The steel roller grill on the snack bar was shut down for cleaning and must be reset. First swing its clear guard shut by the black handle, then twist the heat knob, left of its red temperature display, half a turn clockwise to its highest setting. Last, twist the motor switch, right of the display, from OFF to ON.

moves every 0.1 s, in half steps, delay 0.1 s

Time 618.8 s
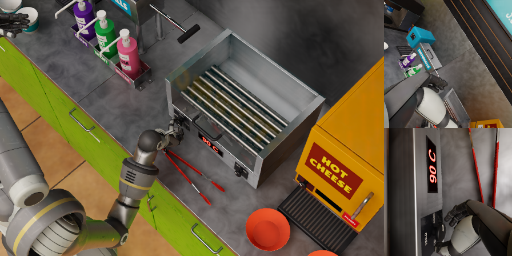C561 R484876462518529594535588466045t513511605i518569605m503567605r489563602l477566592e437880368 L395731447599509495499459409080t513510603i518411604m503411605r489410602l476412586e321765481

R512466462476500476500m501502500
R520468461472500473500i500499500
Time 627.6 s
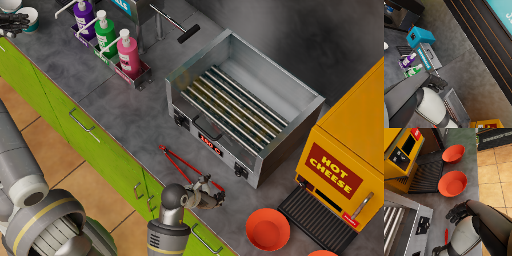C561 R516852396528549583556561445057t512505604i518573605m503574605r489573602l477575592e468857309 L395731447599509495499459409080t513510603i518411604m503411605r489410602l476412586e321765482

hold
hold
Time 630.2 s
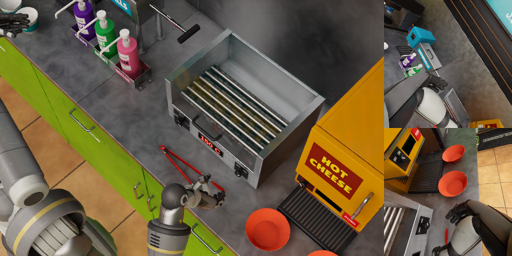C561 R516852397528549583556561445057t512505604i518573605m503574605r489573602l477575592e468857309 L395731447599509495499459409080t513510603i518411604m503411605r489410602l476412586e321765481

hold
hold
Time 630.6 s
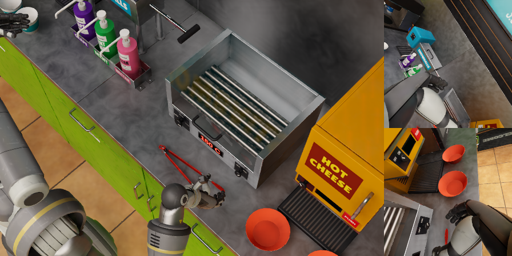C561 R516852397528549583556561445057t512505604i518573605m503574605r489573602l477575592e468857309 L395731447599509495499459409080t513510603i518411604m503411605r489410602l476412586e321765481

hold
hold
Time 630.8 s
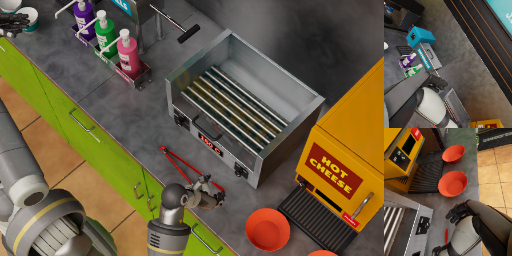C561 R516852397528549583556561445057t512505604i518573605m503574605r489573602l477575592e468857309 L395731447599509495499459409080t513510603i518411604m503411605r489410602l476412586e321765481

hold
hold
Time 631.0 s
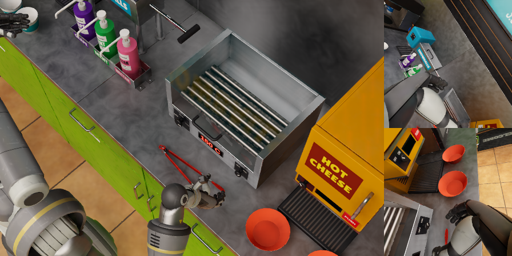C561 R516852397528549583556561445057t512505604i518573605m503574605r489573602l477575592e468857309 L395731447599509495499459409080t513510603i518411604m503411605r489410602l476412586e321765481

done
